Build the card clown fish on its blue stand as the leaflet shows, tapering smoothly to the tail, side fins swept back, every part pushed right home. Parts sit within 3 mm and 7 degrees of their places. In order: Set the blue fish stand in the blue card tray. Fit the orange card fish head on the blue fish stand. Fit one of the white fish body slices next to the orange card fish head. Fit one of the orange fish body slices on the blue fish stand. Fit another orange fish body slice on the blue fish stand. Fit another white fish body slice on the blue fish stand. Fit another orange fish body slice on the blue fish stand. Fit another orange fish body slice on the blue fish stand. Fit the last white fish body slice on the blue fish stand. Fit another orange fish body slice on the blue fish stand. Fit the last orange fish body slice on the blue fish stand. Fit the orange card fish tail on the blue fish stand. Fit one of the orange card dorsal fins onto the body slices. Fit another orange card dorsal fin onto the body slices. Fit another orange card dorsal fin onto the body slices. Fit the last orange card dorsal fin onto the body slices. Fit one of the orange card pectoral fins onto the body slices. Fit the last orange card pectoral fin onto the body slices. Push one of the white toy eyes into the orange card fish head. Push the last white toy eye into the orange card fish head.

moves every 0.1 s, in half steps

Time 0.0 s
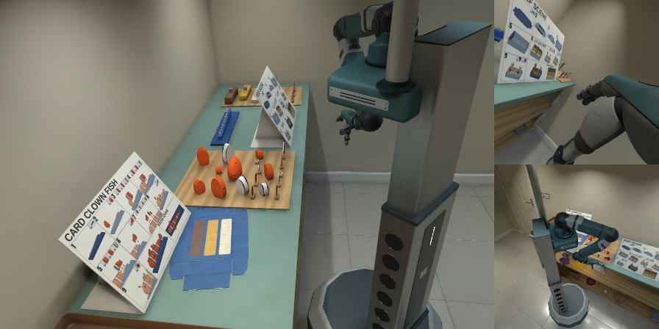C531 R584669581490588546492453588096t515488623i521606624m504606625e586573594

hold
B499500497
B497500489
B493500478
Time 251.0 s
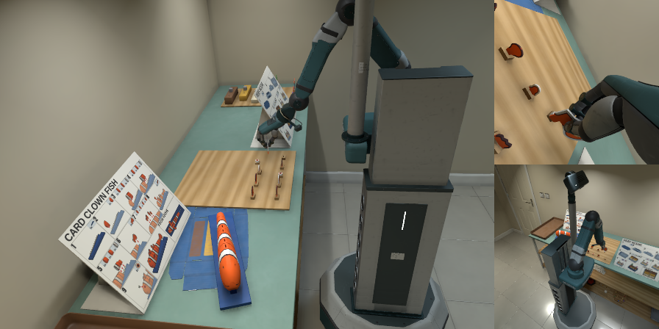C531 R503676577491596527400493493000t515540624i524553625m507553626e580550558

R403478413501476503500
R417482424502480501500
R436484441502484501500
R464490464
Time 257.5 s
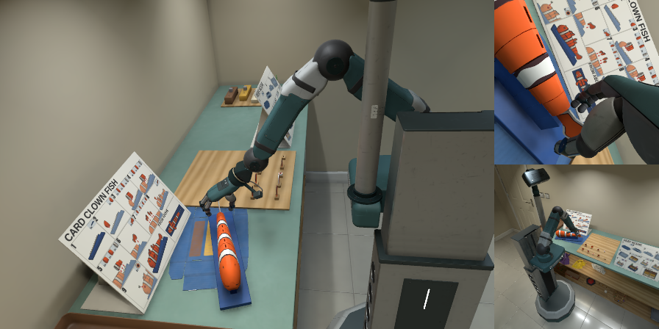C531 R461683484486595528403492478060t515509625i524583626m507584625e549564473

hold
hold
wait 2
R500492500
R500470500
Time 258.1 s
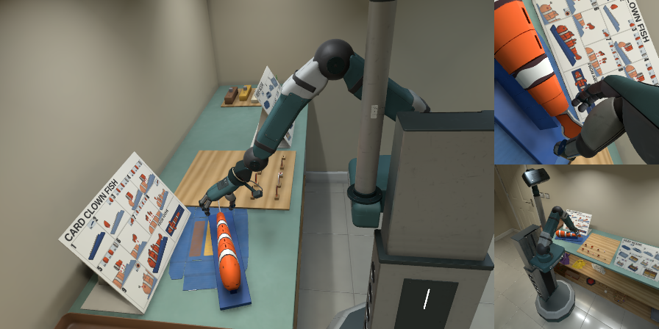C531 R461682484486595528403492478062t515508625i524585626m507585625e549564473

R504446504
R515428514501502498500
R534430531503504499500
R560456558504508500500
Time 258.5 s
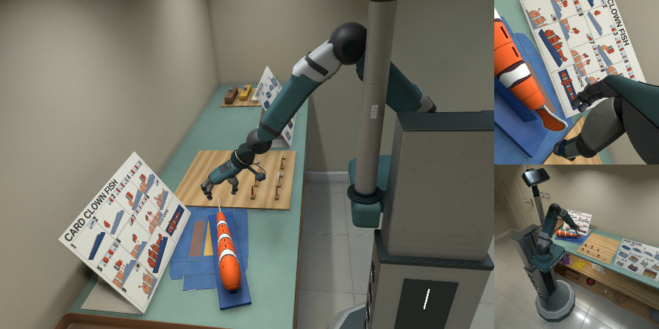C531 R466668489486595529402492480062t515508625i524585626m507585625e558555473

R578484576504512500500
R583496585504514500500
R584500585506514501500
R584502585507516499500
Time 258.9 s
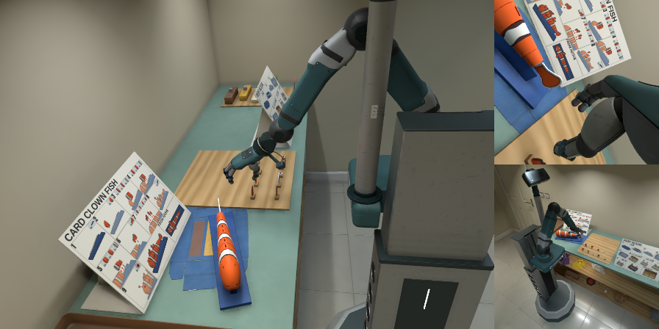C531 R484667506489593534401492490062t515508625i524585626m507585625e568549478

R584502585507516499500
R585498588507518499500
R588502592507520499500
R588512592506520496500
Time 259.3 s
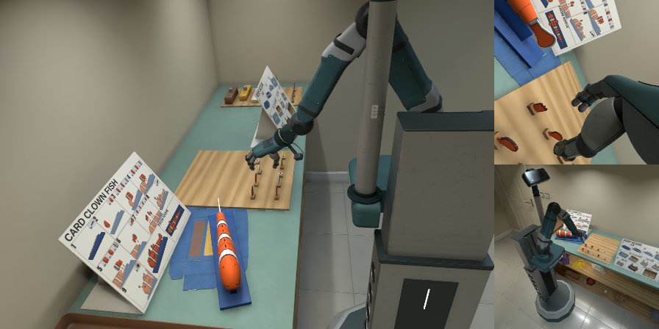C531 R503667524494592540400492504062t515508625i524585626m507585625e576545483

R577528582506518496500
R557550560505514498500
R536562539503508499500
R519558521503504499500
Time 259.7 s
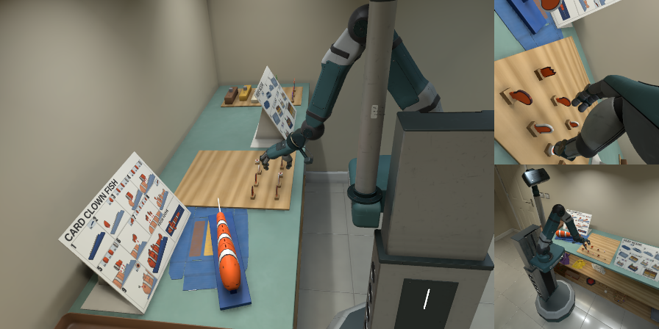C531 R513678534499591542401493512062t515508625i524585626m507585625e574549491

R507542508
R504520502
R502506501
hold
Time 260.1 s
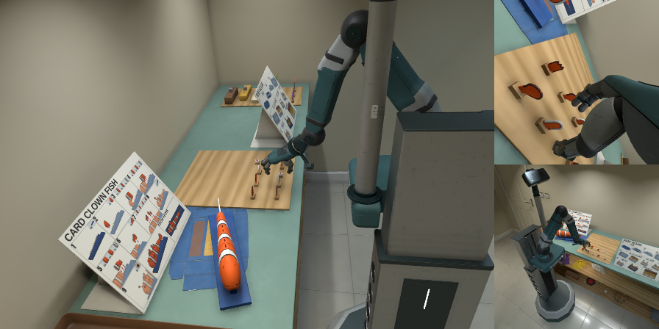C531 R514682535499590543401493512062t515508625i524585626m507585625e570552494

hold
R500512504t500510500i500492500m500491500
R501528507500502500500t500513500i500489500m500488500
R502538505t500512500i500489500m500488500
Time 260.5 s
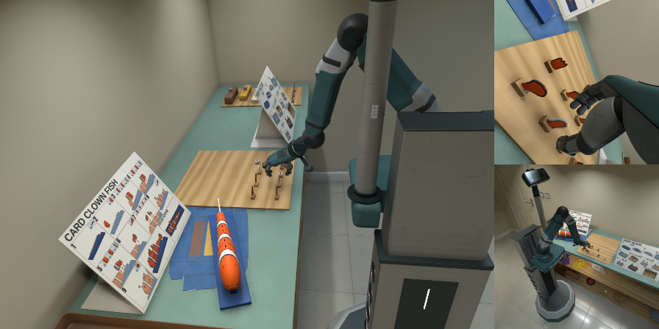C531 R514686536499590543401493513044t515517625i524577626m507576625e568555496

R502542501t500511500i500487500m500488500
R500536500t500509500i500494500m500495500
R500528500t500503500i500493500m500495500
R500516500t500501500i500498500m500499500
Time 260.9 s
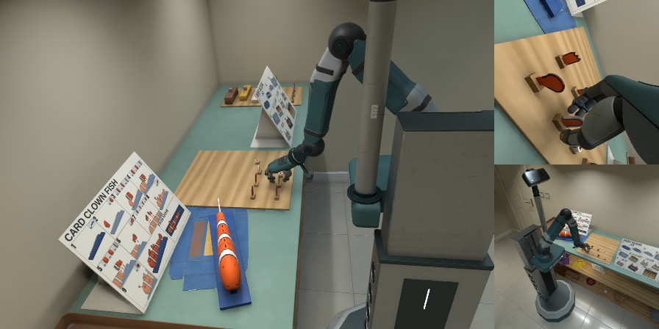C531 R514693536500590543401493513026t515526625i524567626m507568625e563560500

Rt501505499i500495499m499496499
Rt500501500i500499500m500499500
Rt500505499i500497499m500497499
Rt500504500i500495500m500496500
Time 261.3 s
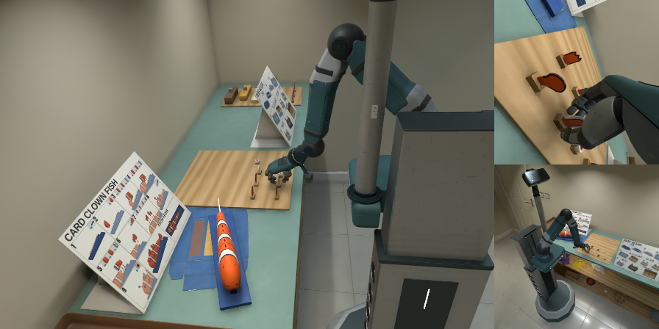C531 R514693536499590543401493513020t515529624i524564625m507565625e563561500

hold
Rt500503500i500496500m500496500
Rt500504500i500495500m500496500
Ri500495500m500496500
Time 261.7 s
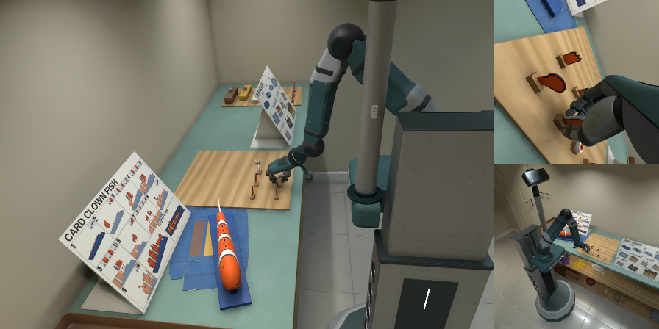C531 R514693536499590543401493513009t515534624i524558626m506560625e563561500

Rt500504500i500495500m500496500
Rt500504500i500494500m500496500
Rt500504500i500499499m500496500
Rt500504500i499500499m500496500
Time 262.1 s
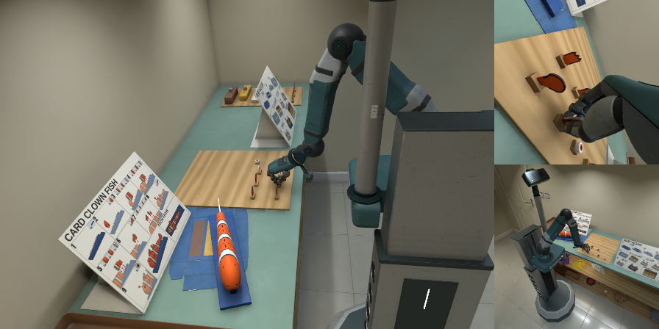C531 R514693536499590543401493513001t516538624i524555626m506555625e563561500

Rt500504500m500496500
Rt500501500i499497500m500499500
Rt500506498i499495499m500498498
Rt501511496i499492498m499495497
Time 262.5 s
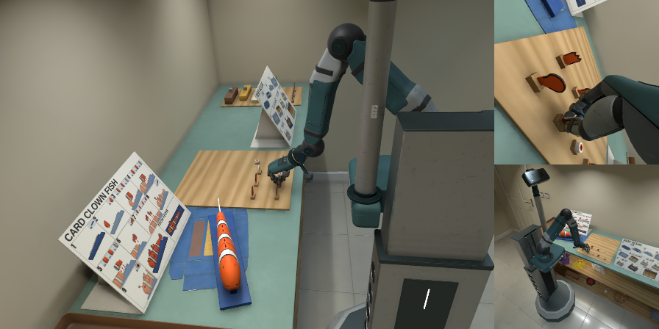C531 R514693536499590543401493513000t515540624i524554626m507554625e563561500

R502494501t501512495i499493497m499494497
R502486501t501512495i498492497m499493497
R500474500
R495462497500498500500
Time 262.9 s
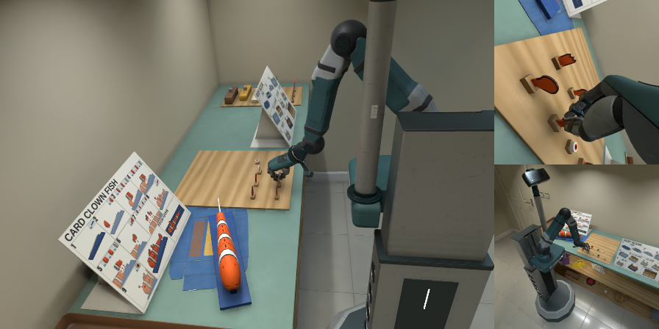C531 R514689536499590543401493513000t515540624i523553625m506553625e564559499

R480444483500494500500
R458430468500488500500
R439432451501482498500
R425442440501478498500
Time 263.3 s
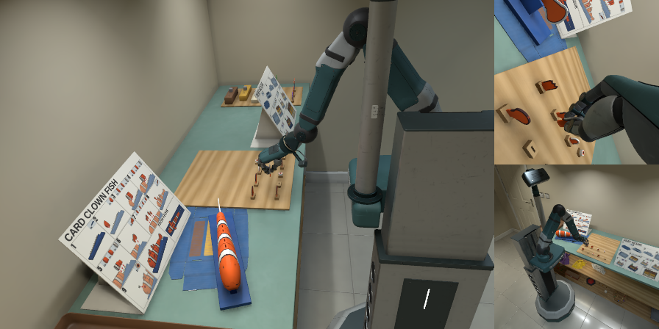C531 R504675528495590543400494502000t515540624i523553625m506553625e570551490

R418448432500478500500
R417450429500478500500
R422452429500480500500
R424456432500482500500
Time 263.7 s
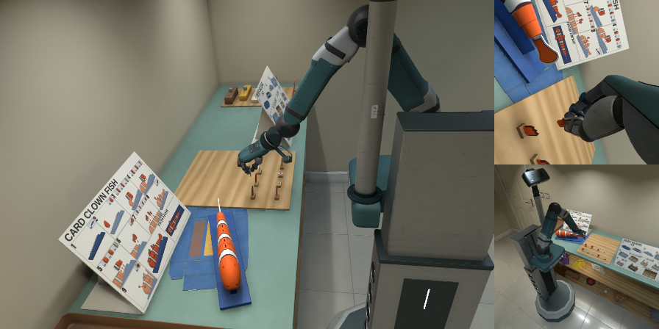C531 R486665514489590542401494487000t515540624i523553625m506553625e570548481

R434464440500484500500
R450472452500488500500
R472484470
R489494486499498502500
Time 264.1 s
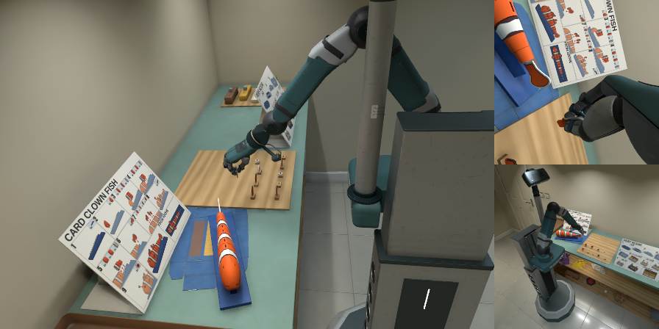C531 R477660506486590541402495479000t515540624i523553625m506553625e569548478

hold
hold
hold
hold
B497500500
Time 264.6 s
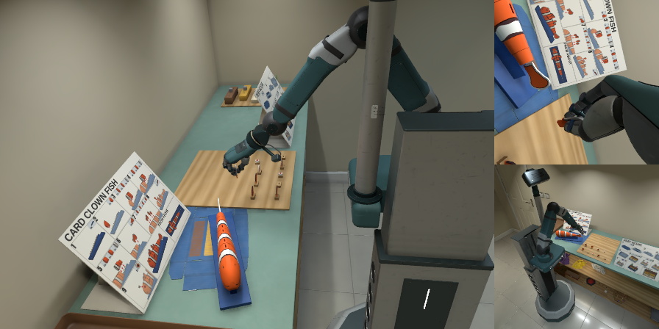C531 R477660506486590541402494479000t515540624i523553625m506553625e569548477

B487500500
B474500500
B461500500
Rt500512496 B450500500
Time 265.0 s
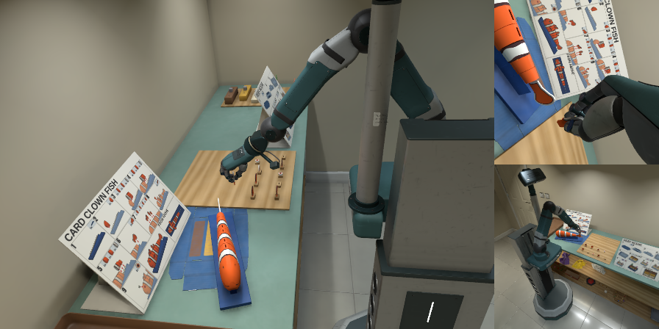C531 R475660493486590541402494479000t515540624i523553625m506553625e567548467

B443500500
B440500501
B439500501
B442500500
